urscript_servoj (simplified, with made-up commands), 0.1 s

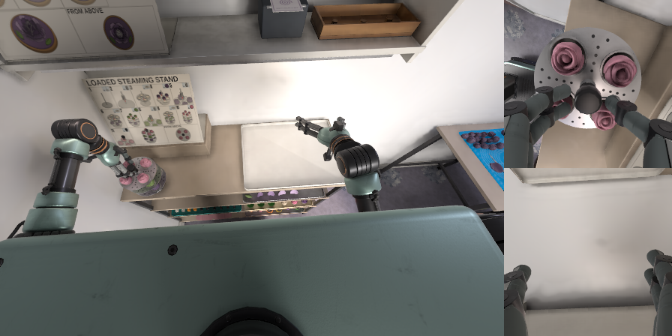R joints -18 19 140 3 -56 -73, 500 -269 1199, 91 0 -42, 0 100 0, 126, tips 0 -75 146, 12 74 147, -12 74 147. L joints 9 43 91 44 -99 -165, 453 474 1037, 0 0 -100, 97 24 0, 38, tips 0 28 145, 12 -27 147, -12 -27 146. Torso joints 918. Base. Camera 114 -3 1658, 43 -3 -90, -7 -100 0
right: servoj([-0.3105, 0.3291, 2.4364, 0.0500, -0.9845, -1.2733])
right: rq_move(0)
right: set_thumb([0.000, -0.075, 0.146])
right: set_index([0.012, 0.074, 0.147])
right: set_middle([-0.012, 0.074, 0.147])
left: servoj([0.1519, 0.7586, 1.5898, 0.7643, -1.7312, -2.8813])
left: rq_move(178)
left: set_thumb([0.000, 0.028, 0.145])
left: set_index([0.012, -0.027, 0.147])
left: set_middle([-0.012, -0.027, 0.146])
set_torso([0.918])
set_base([0.000, 0.000, 0.0000])

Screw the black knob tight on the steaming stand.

left: servoj([0.1533, 0.7580, 1.5872, 0.7625, -1.7307, -2.5431])
set_base([0.000, 0.000, 0.0002])
